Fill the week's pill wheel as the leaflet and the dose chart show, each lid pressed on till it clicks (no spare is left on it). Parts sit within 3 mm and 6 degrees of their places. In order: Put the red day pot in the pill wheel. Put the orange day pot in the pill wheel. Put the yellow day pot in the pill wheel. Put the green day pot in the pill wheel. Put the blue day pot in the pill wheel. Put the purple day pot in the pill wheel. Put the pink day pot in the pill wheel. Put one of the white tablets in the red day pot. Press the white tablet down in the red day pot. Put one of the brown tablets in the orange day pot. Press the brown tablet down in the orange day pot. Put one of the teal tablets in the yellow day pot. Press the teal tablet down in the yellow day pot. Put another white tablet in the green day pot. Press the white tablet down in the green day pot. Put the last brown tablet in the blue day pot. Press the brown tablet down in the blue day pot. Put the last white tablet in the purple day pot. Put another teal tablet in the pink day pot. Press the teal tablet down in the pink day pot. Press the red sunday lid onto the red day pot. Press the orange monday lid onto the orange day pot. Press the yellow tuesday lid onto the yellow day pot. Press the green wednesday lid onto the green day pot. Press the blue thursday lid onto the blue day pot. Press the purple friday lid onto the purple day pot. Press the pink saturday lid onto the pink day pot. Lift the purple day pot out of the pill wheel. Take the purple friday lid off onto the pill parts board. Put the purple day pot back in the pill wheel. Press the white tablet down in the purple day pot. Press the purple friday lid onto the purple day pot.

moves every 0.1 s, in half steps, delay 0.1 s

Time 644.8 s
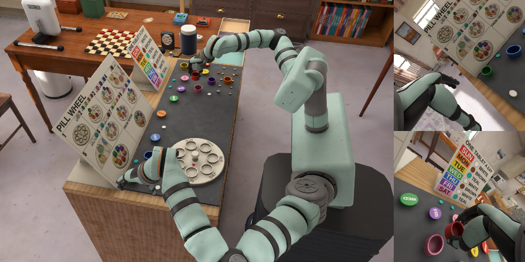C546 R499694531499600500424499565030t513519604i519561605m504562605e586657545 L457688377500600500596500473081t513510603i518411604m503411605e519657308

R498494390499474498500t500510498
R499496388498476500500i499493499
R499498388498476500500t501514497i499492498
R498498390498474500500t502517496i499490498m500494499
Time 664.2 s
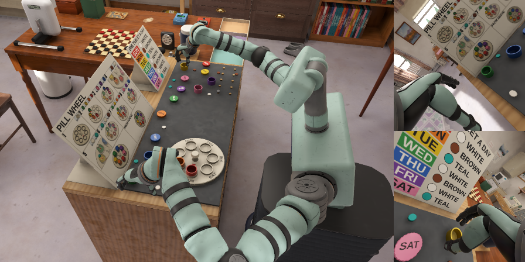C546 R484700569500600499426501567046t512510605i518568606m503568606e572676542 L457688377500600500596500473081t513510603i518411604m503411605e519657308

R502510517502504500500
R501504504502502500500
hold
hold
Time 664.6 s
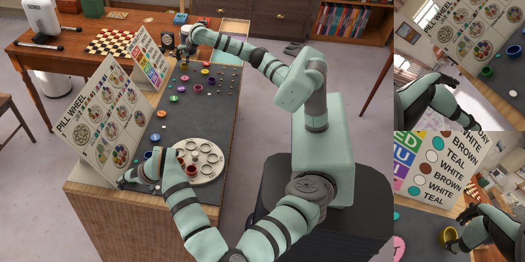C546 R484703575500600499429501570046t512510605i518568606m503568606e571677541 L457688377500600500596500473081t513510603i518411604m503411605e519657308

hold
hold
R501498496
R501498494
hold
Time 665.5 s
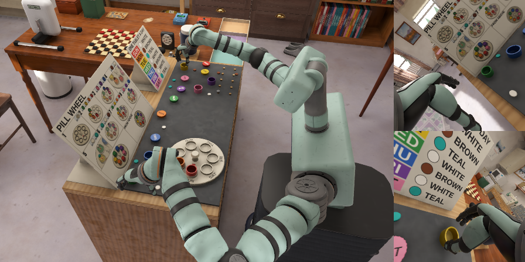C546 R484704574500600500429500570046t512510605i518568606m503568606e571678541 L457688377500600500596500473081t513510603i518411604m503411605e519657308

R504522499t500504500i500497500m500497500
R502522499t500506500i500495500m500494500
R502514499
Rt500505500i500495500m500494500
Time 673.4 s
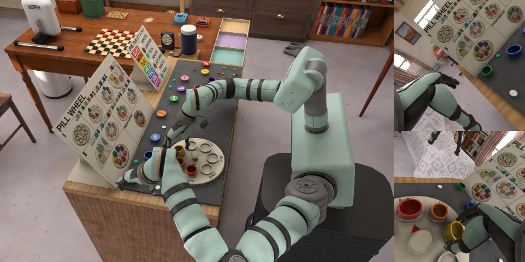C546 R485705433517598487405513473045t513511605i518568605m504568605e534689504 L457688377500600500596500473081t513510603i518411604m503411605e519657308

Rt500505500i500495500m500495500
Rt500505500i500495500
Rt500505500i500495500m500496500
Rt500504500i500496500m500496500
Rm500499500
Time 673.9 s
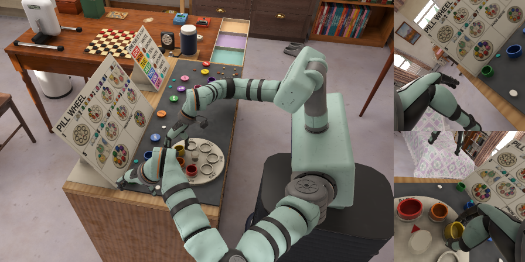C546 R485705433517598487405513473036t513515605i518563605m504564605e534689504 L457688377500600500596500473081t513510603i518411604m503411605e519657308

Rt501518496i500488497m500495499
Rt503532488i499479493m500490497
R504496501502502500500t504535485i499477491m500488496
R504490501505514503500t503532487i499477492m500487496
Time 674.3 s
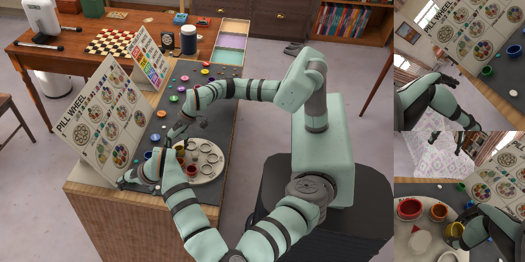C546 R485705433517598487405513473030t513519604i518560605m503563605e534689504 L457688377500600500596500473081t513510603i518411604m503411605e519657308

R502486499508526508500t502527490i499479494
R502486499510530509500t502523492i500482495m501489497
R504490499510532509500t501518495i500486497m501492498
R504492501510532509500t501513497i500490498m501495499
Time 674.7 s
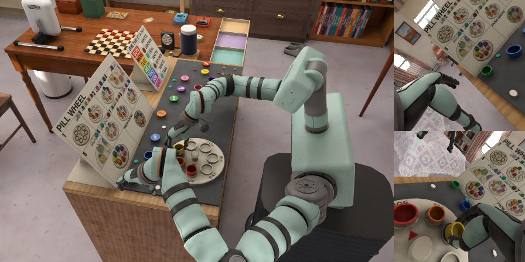C546 R485703432511599490401510489029t513519604i517560605m503562605e532684503 L457688377500600500596500473081t513510603i518411604m503411605e519657308

R504494499512532509500t500510498i499493498m500496499
R504492499512532509500t500507499i499495499m500497499
R502492499510528509500t500506499i499496499
R502494499507518506500t501508498i500495499
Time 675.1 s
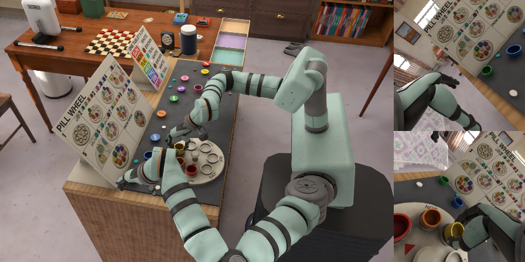C546 R485703432502600497401503515031t513517604i518560605m503562605e529675499 L457688377500600500596500473081t513510603i518411604m503411605e519657308

Rt501513497i500492498m500495499
Rt502518496i500489498m501494499
Rt502522494i499486496m501492498
Rt502523494
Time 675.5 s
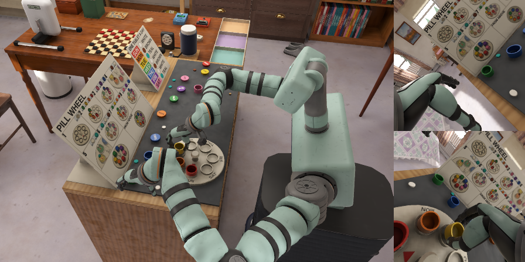C546 R484702432500600500403500523031t513518604i518560605m503562605e528672497 L457688377500600500596500473081t513510603i518411604m503411605e519657308

R504496501t502521494
R504498501500498498500t501519495i499488497m500493498
R502504499505490489500t501517496i499490498
R499510496510482484500t501515496i499491498m500494498e494518482
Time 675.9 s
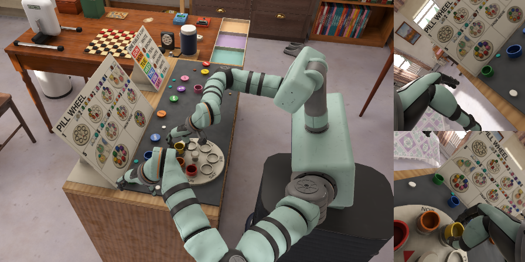C546 R485702432500600501402500522030t513518604i518559605m504562605e528672497 L457688377500600500596500473081t513510603i518411604m503411605e519657308

R501508496509474490500t501514497m500495498e498532491
R504506499503466497500t501512497i500492498
R506502501500462500500t501512498m500495499
R503500503500462500500t501509498i500494499m500496499
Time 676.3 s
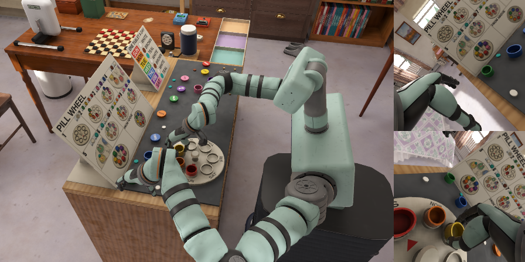C546 R485705431508599507400507503030t513518604i517560605m503562605e528677496 L457688377500600500596500473081t513510603i518411604m503411605e519657308

R504500501500466500500t500503500i500498500m500499500
R504502501500470500500t499500500i499501500m500501500
R504504501500482500500t500499500i499501500m500502500
R504502501t500499500i500502500m500502500
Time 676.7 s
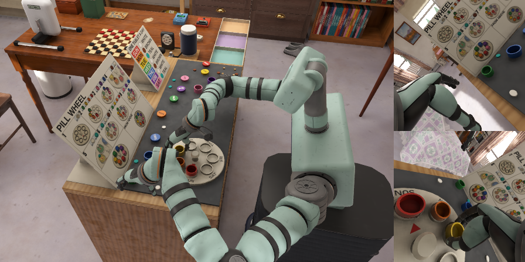C546 R485706431506599509403507476033t513516605i518560605m503562605e530684499 L457688377500600500596500473081t513510603i518411604m503411605e519657308

Rt500498500i500503500m500503500
Rt500494500i500507500m500505500
R502498500t500495500
Ri500504500
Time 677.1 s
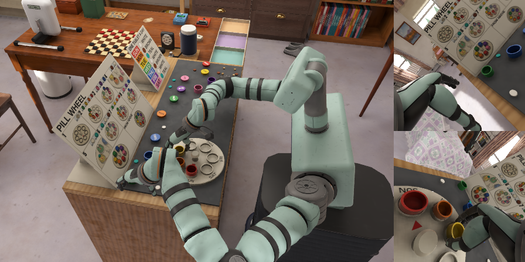C546 R485706431505599509404507474038t513514605i517564605m503566605e530685499 L457688377500600500596500473081t513510603i518411604m503411605e519657308

hold
hold
R503476503 L501494506t500495501i500505501m500506500
R504456507 L499490512t500489501i500511501m500511500
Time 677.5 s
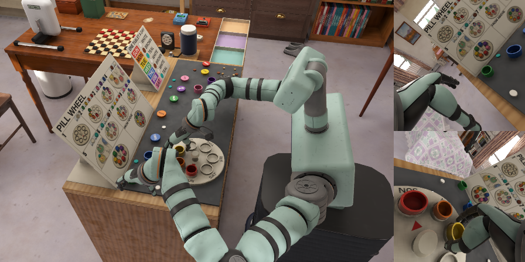C546 R485706431505599509404508474045t513511605i517568605m503568605e530685499 L457688377500600500596500473081t513510603i518411604m503411605e519657308

R508448518500504502500 L495488519i500512501m500512500
R510444533498506501500 L490488531500498500500t500488500i500512500m500512500
R513448548498508501500e514474534 L485490544t500489500i500511500m500512500
R517456564498512501500e522480545 L481490551500498500500t500494500i500503500m500502500
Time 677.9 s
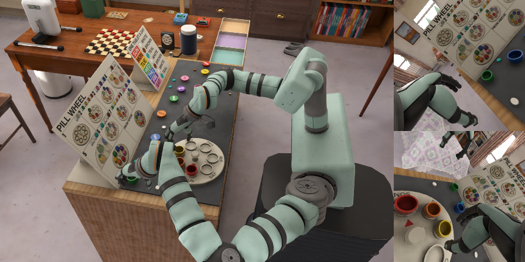C546 R486695436505600508403506477045t513511605i517568605m503568605e531677503 L455686382500600500596500474060t513497605i518426606m504425605e515657312

R522466579498516501500e533486560 L477492558500496500500t501480498i500512499m500507499
R523478592497516503500 L477496560500496502500t500497500i500502500m500503500
R525488599495518503500 L479510559500496502500t501485498i500510499m500507499
R527494601495518503500 L481524553t499506500i500497500m500501500
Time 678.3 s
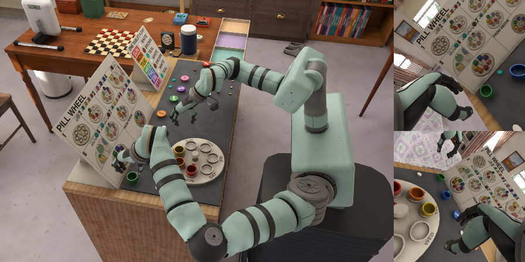C546 R490689454503600504401503488045t513511605i517568605m503568605e538673516 L449686395501600500597499476039t513485604i518434605m504431605e508657323

R525500599498518501500e565512563 L486542542501498502500
R525504593498518501500e563516555 L490556531t499508501
R522508579498516501500e559516545 L493556519i500498500
R517510566498512501500e551516535 L498550510
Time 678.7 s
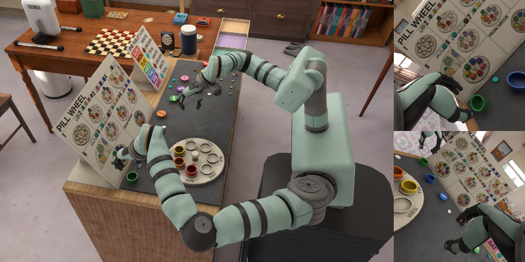C546 R495690475501600501400501502045t513511605i517568605m503568605e553675531 L446697403500600500597499478044t512489604i518432605m504432605e503662331

R512508550500510502500e539512524 L500532502
R512508534500508500500e525512514 L502518500
R508504516e511508505 L502506499
R503502505
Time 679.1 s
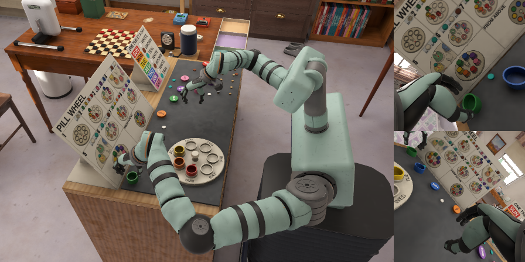C546 R497692485500600500400500508045t513511605i517568605m503568605e562677537 L445703404500600500597500478045t512490605i518432605m504432605e503666332

hold
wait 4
L502496500
R501498496
hold
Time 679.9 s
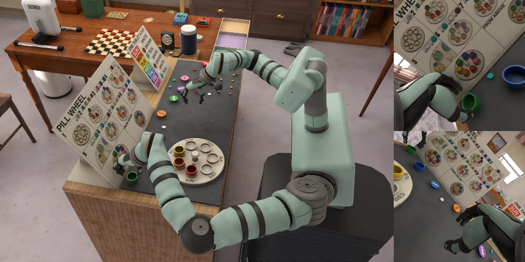C546 R497693485500600500400500508045t513511605i517568605m503568605e563677538 L445703404500600500597500478045t512490605i518432605m504432605e503666332

R502496499
hold
hold
L502512500
L502526500t500497500i500503500m500502500
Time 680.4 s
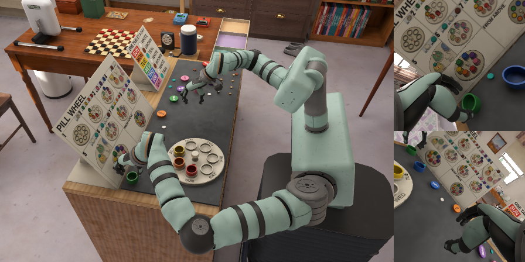C546 R497693485500600500400500508045t513511605i517568605m503568605e563677537 L445703404500600500597500478045t512490605i518432605m504432605e503666332

L502526500t500495500i500505500m500504500
L502516499t500494500i500505500m500504500
L502506499t500495500i500505500m500504500
Lt500495500i500505500m500504501
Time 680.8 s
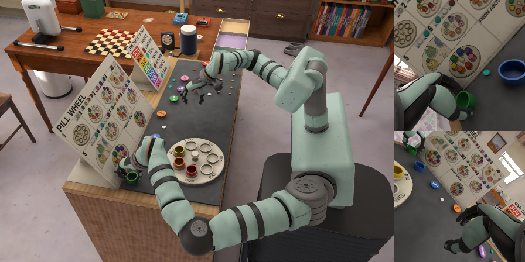C546 R497693485500600500400500508045t513511605i517568605m503568605e563677537 L445709405500600500597500477038t512486605i518436605m504435605e503669332

Lt500499500i500501500m500502501
Lt501485497i500509498m500503499
L502494499t503470490i499519495m500508497
L504480501t504465486i499523493m500510496
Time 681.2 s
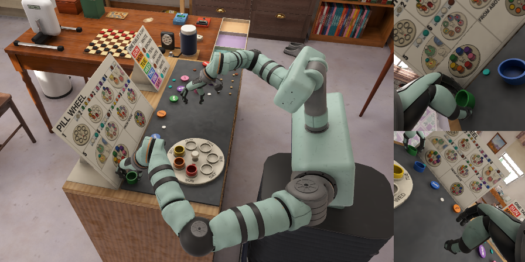C546 R497693485500600500400500508045t513511605i517568605m503568605e563677537 L445709405500600500597500478033t512484605i518438605m504438606e503669332

L509462504t504470489i499521494m500509497
L520452511t503472490m500510497
L530448520t503476492i500519495m501509498
L544452529500502500500t502481494i500516496m501507498
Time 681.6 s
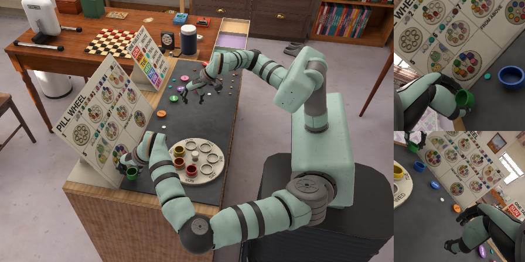C546 R497693485500600500400500508045t513511605i517568605m503568605e563677538 L448702407500600500597500478030t512481604i517438605m503439605e502665333

L556458539t502486496i500512497m501504499
L571468548500502500500t501490498i499509498m500503499
L579480555500504500500t501491499i499508499
L584488560500504498500t502489498
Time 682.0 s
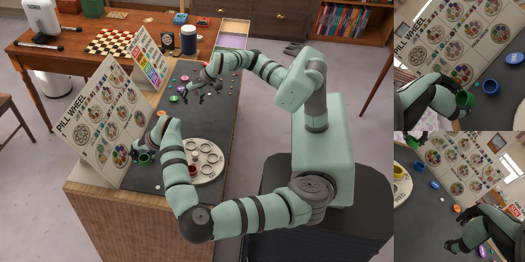C546 R497693485500600500400500508045t513511605i517568605m503568605e563677537 L458695414499600500597501476031t512482604i518438605m504439605e502660337

L584494560499504498500t502486497i499510498
L585496558t502485497
L585498558500504500500m500504500
L579504555t502483496i500512497m500504499
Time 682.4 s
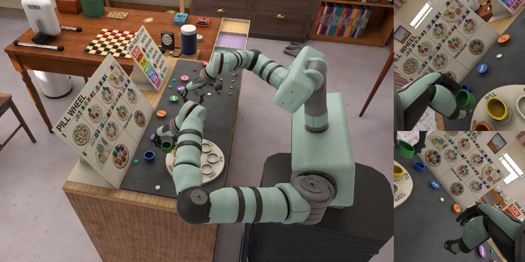C546 R497693485500600500400500508045t513511605i517568605m503568605e563677537 L476693428500600500597500474031t513483604i517439605m503439605e501655347

L571510548500502498500
L557518537500502498500
L543524527t502484496
L529524517
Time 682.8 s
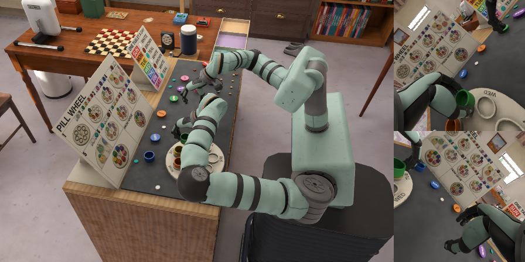C546 R497693485500600500400500508045t513511605i517568605m503568605e563677537 L492696439500600500596500472031t513482604i518439605m503439605e500651358

L518520509500502500500
L508514502
L502508499
hold
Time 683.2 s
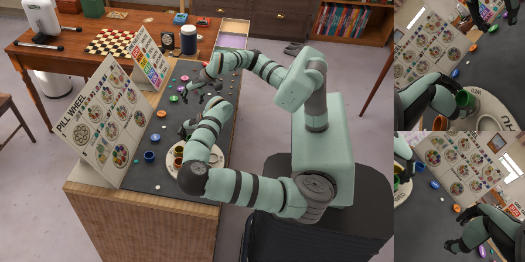C546 R497693485500600500400500508045t513511605i517568605m503568605e563677537 L496701442500600499596500471031t513482604i518439605m503439605e500653362

hold
hold
L503504497500508500500
L501512494500518500500
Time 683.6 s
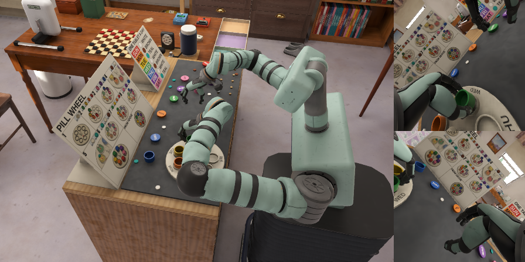C546 R497693485500600500400500508045t513511605i517568605m503568605e563677537 L496702442500600500595500470031t513482604i518439605m503439605e500654362

L501510494502528500500
L501506496502536500500
L501502496500538500500
L502502499500538498500t501488497i499509498m500503499
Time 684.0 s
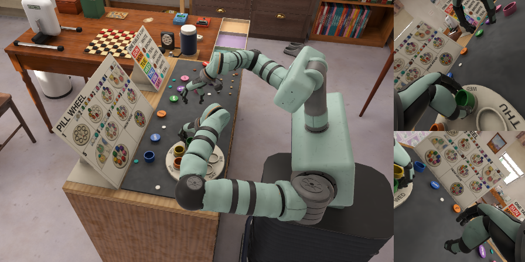C546 R497693485500600500400500508045t513511605i517568605m503568605e563677538 L495705441500600500586500449031t512482604i518439605m503439605e499660357

L502504499500534500500t500496500i500503500m500501500
L502504499500530500500t500501500i500499500m500499500
L502502499500518500500t500501500m500499500
L502500499t501502500i500498500m500498500
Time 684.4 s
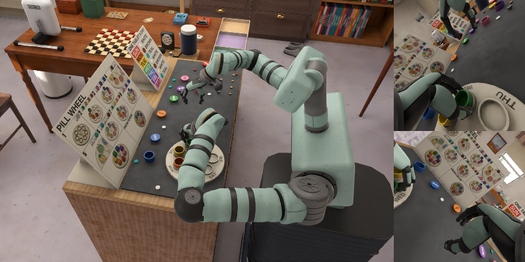C546 R497693485500600500400500508045t513511605i517568605m503568605e563677537 L496706441500600499572500430033t512484605i518437606m503438605e498667352

L502500499t501502500i500498500m500497500
Lt501506500i500494500m500494500
Lt500505500i500496500m500494500
hold
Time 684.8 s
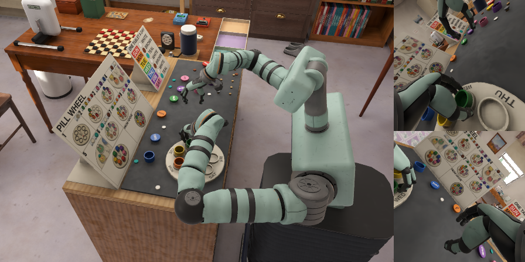C546 R497693485500600500400500508045t513511605i517568605m503568605e563677537 L496707441500600500571500430043t513488605i518433605m503433605e498667351

L502496499t500501500m500499500
L502488499
L500480498
L495476495
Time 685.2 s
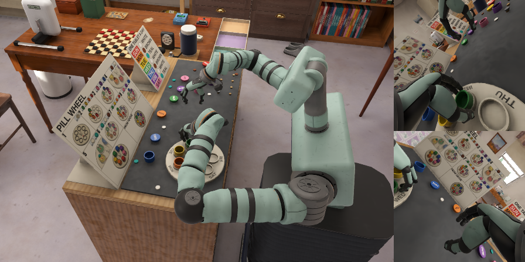C546 R497693485500600500400500508045t513511605i517568605m503568605e563677537 L496705441500600500571500430045t513490605i518432605m503432605e498667351

L485474492500496500500
L470474488500492500500
L455478483502490500500
L438484476502488500500
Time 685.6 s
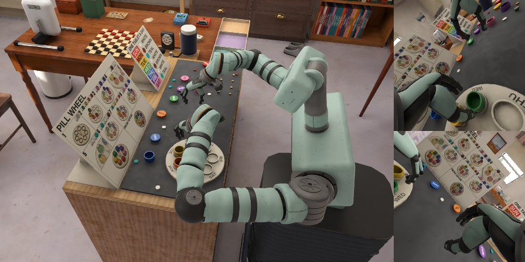C546 R497693485500600500400500508045t513511605i517568605m503568605e563677538 L490700440500600500574500432045t513490605i518432605m503432605e499664350

L421490470500484500500
L411496468500480500500
L411504468500480502500
L420510472500482502500
